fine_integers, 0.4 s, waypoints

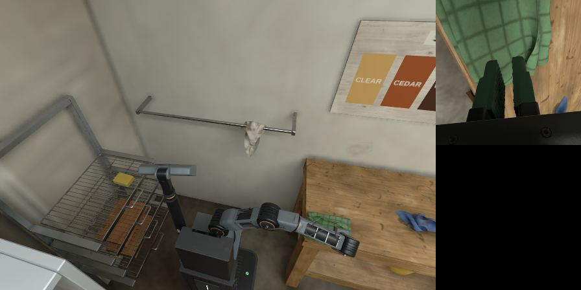R 128 -574 995, 62 0 -78, 78 0 62, 12. Camera -519 -208 2147, 69 23 -69, 27 -96 -5
12798,-57352,99467,18316,18384,6444,1233

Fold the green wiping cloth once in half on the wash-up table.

16418,-56878,98886,20190,20215,3718,1233
